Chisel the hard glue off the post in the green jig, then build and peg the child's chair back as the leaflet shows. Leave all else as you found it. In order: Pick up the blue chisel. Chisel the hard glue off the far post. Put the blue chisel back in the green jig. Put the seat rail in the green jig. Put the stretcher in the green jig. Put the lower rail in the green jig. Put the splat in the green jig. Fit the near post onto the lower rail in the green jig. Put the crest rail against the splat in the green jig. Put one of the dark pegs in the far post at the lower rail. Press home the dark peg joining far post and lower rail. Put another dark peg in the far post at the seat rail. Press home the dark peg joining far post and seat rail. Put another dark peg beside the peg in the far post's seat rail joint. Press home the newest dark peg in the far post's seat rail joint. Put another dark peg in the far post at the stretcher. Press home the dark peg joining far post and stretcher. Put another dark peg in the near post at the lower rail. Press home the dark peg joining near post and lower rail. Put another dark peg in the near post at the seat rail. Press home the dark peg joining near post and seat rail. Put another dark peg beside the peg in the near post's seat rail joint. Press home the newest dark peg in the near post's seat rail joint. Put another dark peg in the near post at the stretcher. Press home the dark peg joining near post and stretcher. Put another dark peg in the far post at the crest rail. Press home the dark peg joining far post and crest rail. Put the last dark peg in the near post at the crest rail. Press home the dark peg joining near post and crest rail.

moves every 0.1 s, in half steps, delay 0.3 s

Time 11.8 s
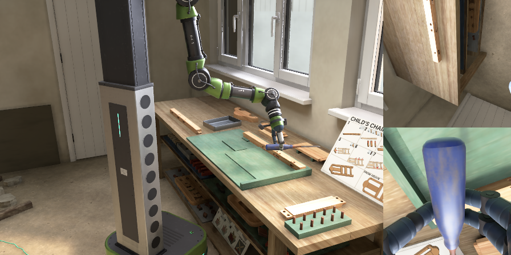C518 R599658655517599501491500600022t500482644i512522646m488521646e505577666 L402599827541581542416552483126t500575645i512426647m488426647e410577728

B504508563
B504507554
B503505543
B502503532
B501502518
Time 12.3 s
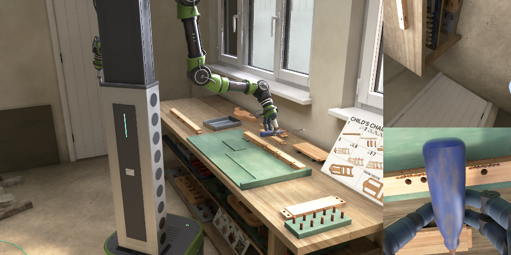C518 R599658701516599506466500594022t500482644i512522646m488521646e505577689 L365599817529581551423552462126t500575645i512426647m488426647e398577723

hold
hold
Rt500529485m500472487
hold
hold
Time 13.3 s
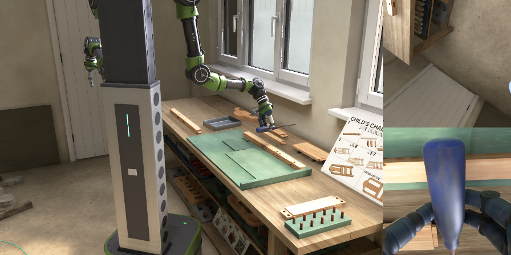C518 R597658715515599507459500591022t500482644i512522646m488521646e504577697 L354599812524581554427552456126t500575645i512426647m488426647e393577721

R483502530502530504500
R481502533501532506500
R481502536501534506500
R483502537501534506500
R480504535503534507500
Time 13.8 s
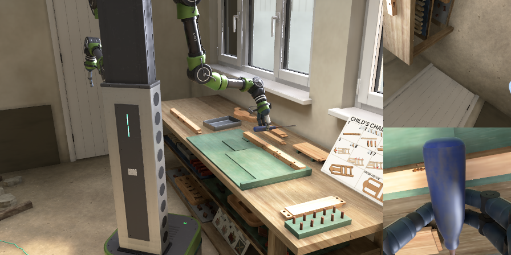C518 R594659720515599506474498596022t500482644i512522646m488521646e506577699 L354599812524581554427552456126t500575645i512426647m488426647e393577721

R480504535504534505500
R480504535504534505500
R480502535501534506500
R480502535501534506500
R479502536503534507500
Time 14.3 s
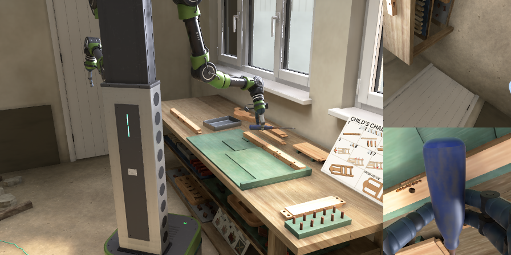C518 R590660728512599504498497600022t500482644i512522646m488521646e511576703 L354599812524581554427552456126t500575645i512426647m488426647e393577721

R479502536503534507500
R480502535503534507500
R479502536501534506500
R479502536502534504500
R480500537502534504500
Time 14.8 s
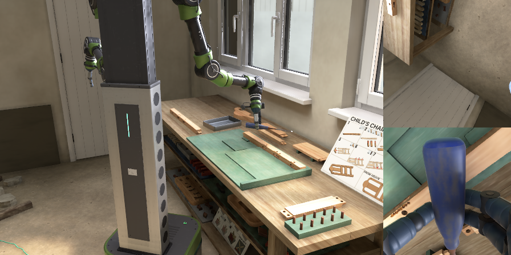C518 R586661736509600502524496597022t500482644i512522646m488521646e516574707 L354599812524581554427552456126t500575645i512426647m488426647e393577721

R480502535503534507500
R481502536503536507500
R481504536503536507500t500529486m500472486
R483502537502534504500
R481502536502534504500
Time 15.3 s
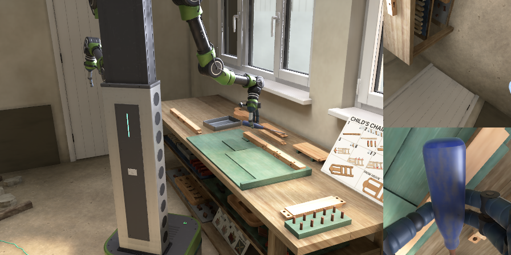C518 R582662744506600502547496588022t500482644i512522646m488521646e521572712 L354599812524581554427552456126t500575645i512426647m488426647e393577721

R480500535502534504500
R478500533503534507500
R478500533503534507500
R480500535504534505500
R480500535504534505500
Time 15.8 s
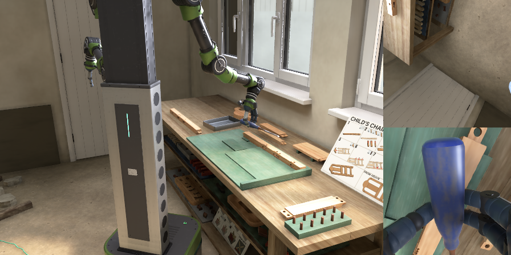C518 R578663752503600502568497573022t500481645i512522646m488520646e525569716 L354599812524581554427552456126t500575645i512426647m488426647e393577721

R481502533504534505500
R482502531501532506500
R483502530502530504500
R485502523502526504500
R488500518502520504500
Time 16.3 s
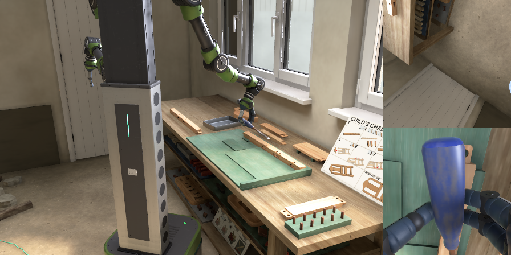C518 R574663759500600503584498554022t500481645i512522646m488520646e528568719 L354599812524581554427552456126t500575645i512426647m488426647e393577721

R492498512
R497496505502506501500
hold
hold
R498498499
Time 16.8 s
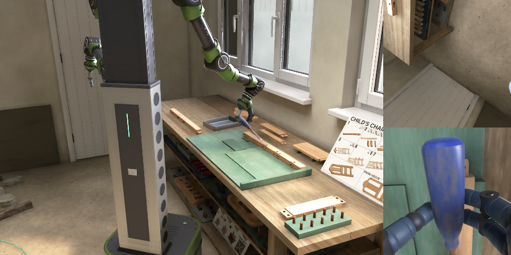C518 R571664764498600504591500540022t500481645i512522646m488520646e529566721 L354599812524581554427552456126t500575645i512426647m488426647e393577721

hold
R498502499
R501510498
R502518497
R505522496
R504520498
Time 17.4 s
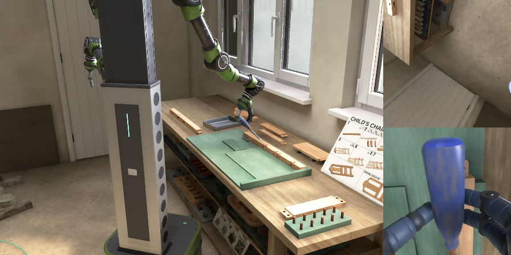C518 R571664764498600504592500540022t500481645i512522646m488520646e529566721 L354599812524581554427552456126t500575645i512426647m488426647e393577721

R504512498
R499508497
R499504494
R499504494
R501502496
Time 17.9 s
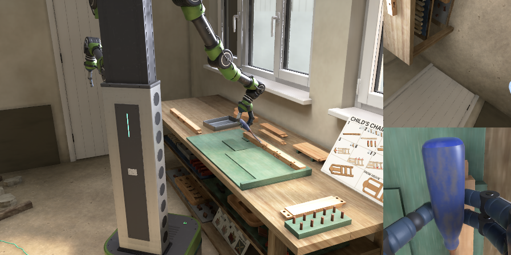C518 R572669764498600504592500540022t500481645i512522646m488520646e534563724 L354599812524581554427552456126t500575645i512426647m488426647e393577721

R501502496
R503500492
R502498489
R502498489
R500498488
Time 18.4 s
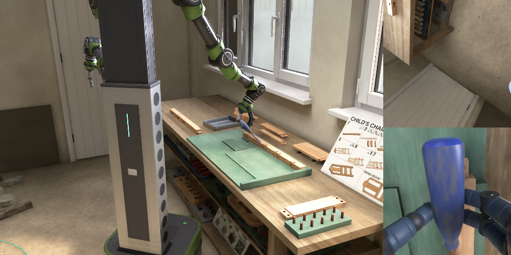C518 R572670763498600504592500540022t500481645i512522646m488520646e535562725 L354599812524581554427552456126t500575645i512426647m488426647e393577721

R502498489
R502498489
R502498489
R502498489
R503498488
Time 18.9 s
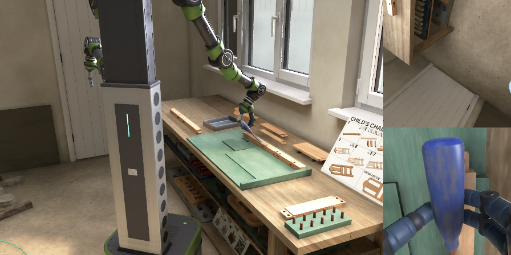C518 R573670761498600504592500540022t500481645i512522646m488520646e535563724 L354599812524581554427552456126t500575645i512426647m488426647e393577721

R502498489
R502498489
R501496491
R502496489
R503496488
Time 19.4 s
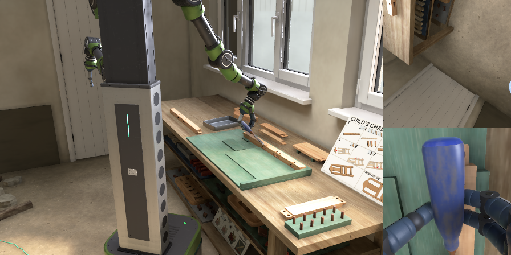C518 R574670759498600504592500540022t500481645i512522646m488520646e535564722 L354599812524581554427552456126t500575645i512426647m488426647e393577721

R503498488
R503498488
R503498488t500529486i500472487m500473487
R502498489
R502498494
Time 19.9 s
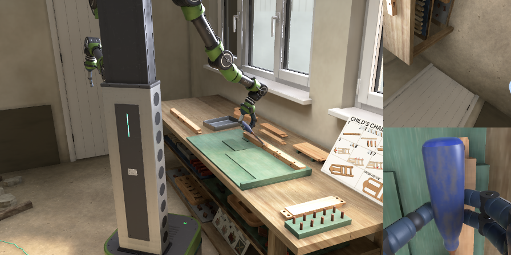C518 R575670757498600504592500540022t500481645i512522646m488520646e534564721 L354599812524581554427552456126t500575645i512426647m488426647e393577721

hold
hold
R499498494
R500498493
R500496488
R500496488
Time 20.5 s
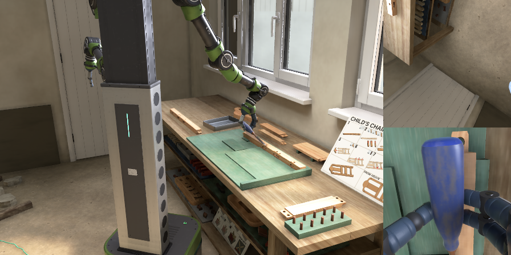C518 R576670756498600504592500540022t500481645i512521646m488520646e534564720 L354599812524581554427552456126t500575645i512426647m488426647e393577721

R500496488
R503496488
R503498488
R503498488
R503500488
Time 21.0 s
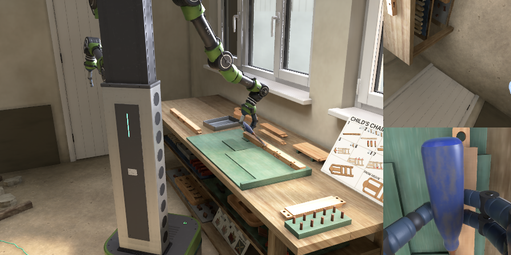C518 R576670754498600504592500540022t500481645i512521646m488520646e533565719 L354599812524581554427552456126t500575645i512426647m488426647e393577721

R503498488
R503498488
R502498489
R502496489
R502496489
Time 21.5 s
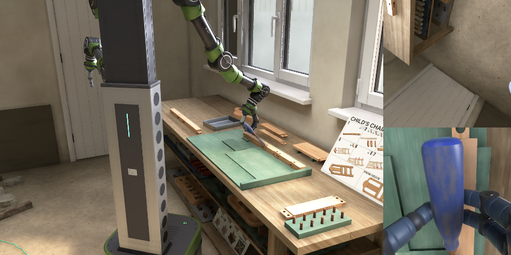C518 R577670752498600504592500540022t500481645i512521646m488520645e534565718 L354599812524581554427552456126t500575645i512426647m488426647e393577721

R502496487
R502498487
R500498488
R502498489
R504498486
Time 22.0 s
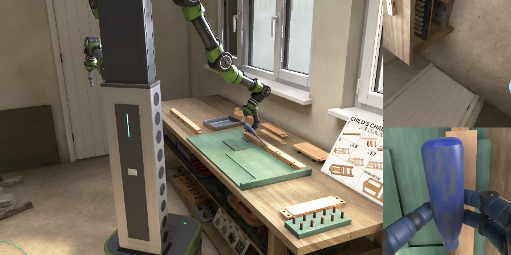C518 R578670750498600504592500540022t500481645i512521646m488520646e533566717 L354599812524581554427552456126t500575645i512426647m488426647e393577721

R508498481
R509498475
R509498472
R508498474
R506498476
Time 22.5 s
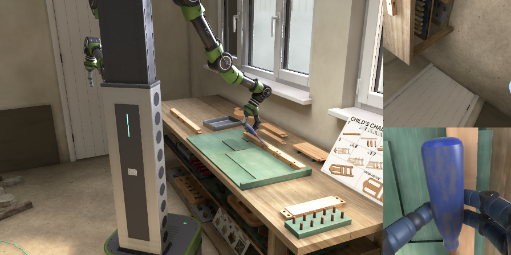C518 R578670747498600504592500540022t500481645i512521646m488520645e533566716 L354599812524581554427552456126t500575645i512426647m488426647e393577721

R508498474
R509498472
R509498472
R508498477
R505498482
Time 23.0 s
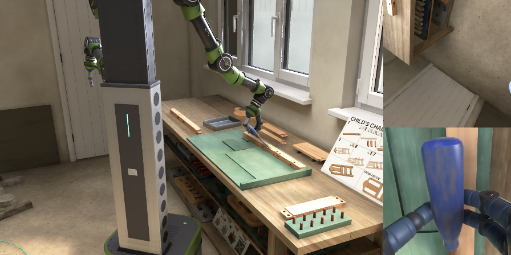C518 R580670742498600504592500540022t500481645i512521646m488520645e533567713 L354599812524581554427552456126t500575645i512426647m488426647e393577721

hold
hold
hold
hold
R498494499 L498496499
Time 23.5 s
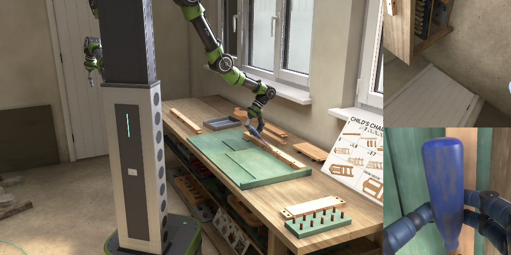C518 R582670737498600504592500540022t500481645i512521646m488520645e534567711 L354599812524581554427552456126t500575645i512426647m488426647e393577721

R498482499e502484501 L498484499e500484500
R498470499e502470501 L498472499e500472500
R498464499e503462502 L497468498e500464500
R498474499 L498478496
hold
hold
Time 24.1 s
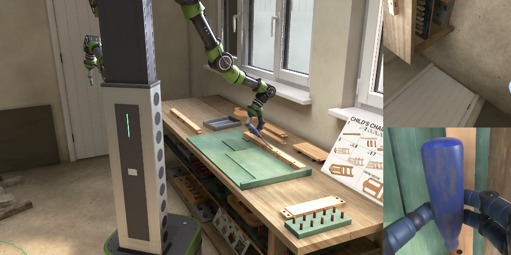C518 R582667737498600504592500540022t500481645i512521646m488520646e533565711 L354596812524581554427552456126t500575645i512426647m488426647e393575721

L498498499
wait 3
R499496497502500501500
R501492496506500502500
R502488494509500504500
R501486491511500505500
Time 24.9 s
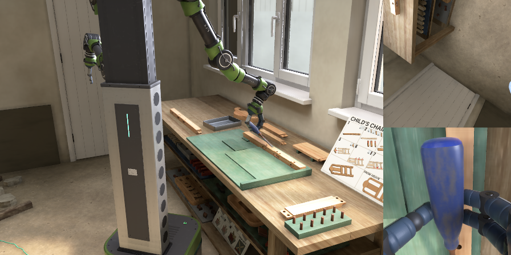C518 R582665737498600504592500540022t500481645i512521646m488520646e533562711 L354594812524581554427552456126t500575645i512426647m488426647e393572721

R503482492514500504500
R503480492516500505500
R504478491517500507500
R504478491519500508500
R505478489518500509500
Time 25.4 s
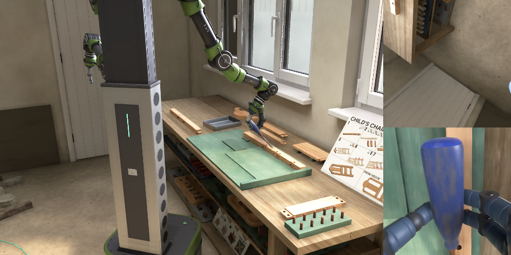C518 R583663736495599512592500540022t500481645i512521646m488520646e533563709 L354594812524581554427552456126t500575645i512426647m488426647e393572721

R505480489516500508500
R503480488514502507500
R500482488516502505500
R500484488514500504500
R500488493509500504500
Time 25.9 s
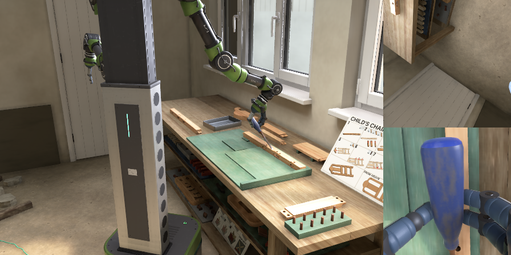C518 R584658735489596524592500540022t500481645i512521646m488520646e533563706 L354594812524581554427552456126t500575645i512426647m488426647e393572721

R500494493
R502502494502500501500
R501506491
R502508489
R500508488
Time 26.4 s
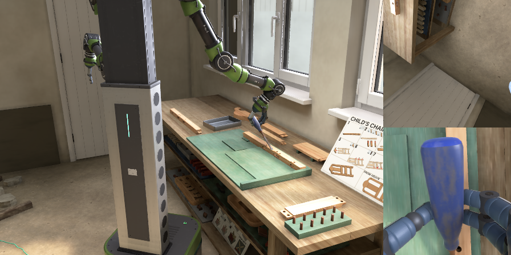C518 R584656734487594531592500539022t500481645i512521646m488520645e534564704 L354594812524581554427552456126t500575645i512426647m488426647e393572721

R502506489
R503504488
R504502483
R506500480
R506500480502500501500
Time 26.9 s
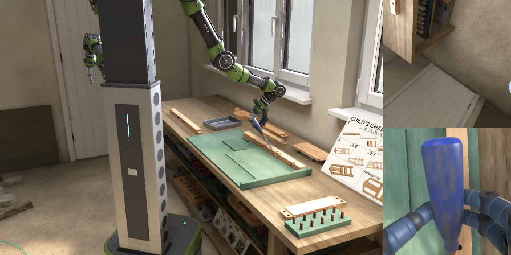C518 R585658732487594531592500539022t500481645i512521646m488519645e535563703 L354594812524581554427552456126t500575645i512426647m488426647e393572721

R507502478
R505504477
R508502477m500474489
R507502478
R508500481
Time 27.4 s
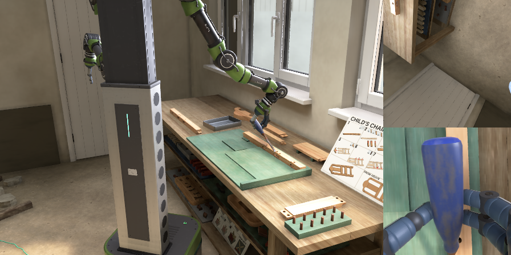C518 R586659728486594531592500539022t500481645i512521646m488519645e538562702 L354594812524581554427552456126t500575645i512426647m488426647e393572721

R508500481
R506500480
R506500480
R504500479
R504500479
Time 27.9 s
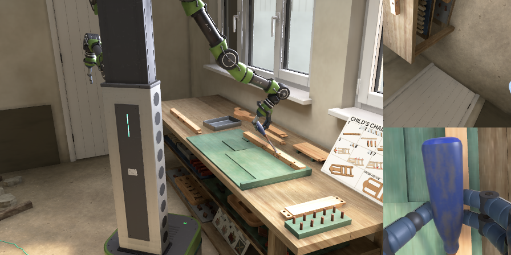C518 R588660724486594531592500539022t500481645i512521646m488519645e540561701 L354594812524581554427552456126t500575645i512426647m488426647e393572721

R505500477
R507500478
R506500476
R506500476
R506500476
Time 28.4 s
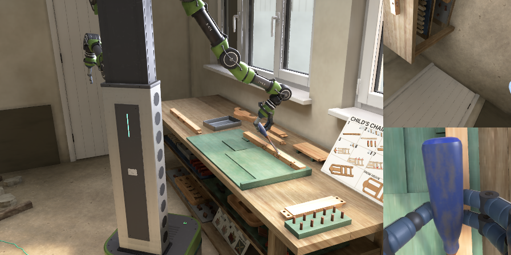C518 R590660719486594531592500539022t500481645i512521646m488519645e542559700 L354594812524581554427552456126t500575645i512426647m488426647e393572721

R506500476
R506498473
R508498469
R510498466
R513498465
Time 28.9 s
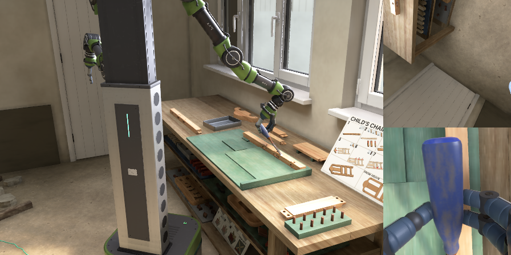C518 R592660715486594531592500539022t500481645i512521646m488519645e545558698 L354594812524581554427552456126t500575645i512426647m488426647e393572721

R512498467
R511498472
R506498480
hold
R498498496
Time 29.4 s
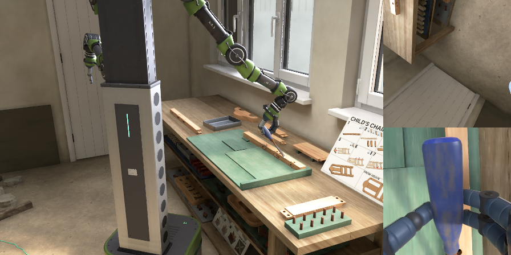C518 R594661708486594531592500539022t500481645i512521646m488519645e550555695 L354594812524581554427552456126t500575645i512426647m488426647e393572721

hold
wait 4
R496496499503500499500
hold
hold
hold
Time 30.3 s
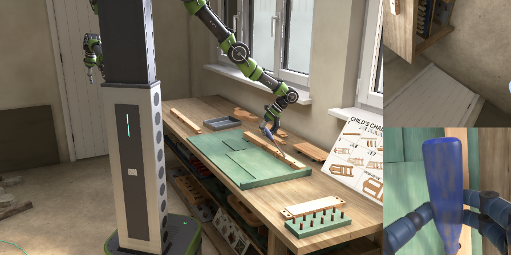C518 R595661706486594531592500539022t500481645i512521646m488519645e553553694 L354594812524581554427552456126t500575645i512426647m488426647e393572721

Ri500472487m500475490
hold
R498496499
R498490499
R498482499
R496474499
R492468497500498500500
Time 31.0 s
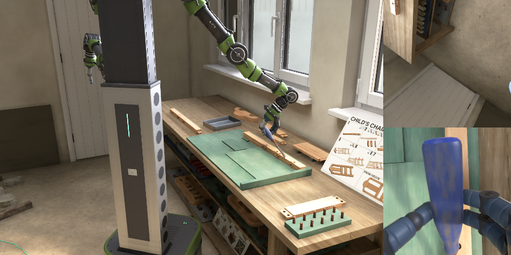C518 R595661706487594532592500539022t500481645i512521646m488519645e551554694 L354594812524581554427552456126t500575645i512426647m488426647e393572721

R488466497497494498500
R481466497493490496500
R474472495488484492500
R472476491487482491500
R477484492487482491500
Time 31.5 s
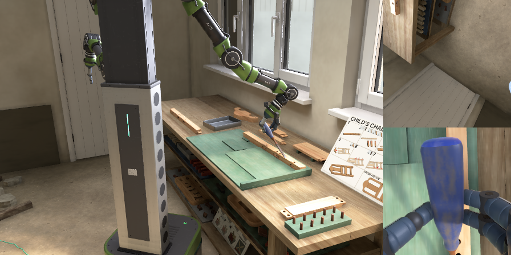C518 R594656706487594531592500540022t500481645i512521646m488520645e544559694 L354594812524581554427552456126t500575645i512426647m488426647e393572721

hold
R492496497
hold
hold
hold
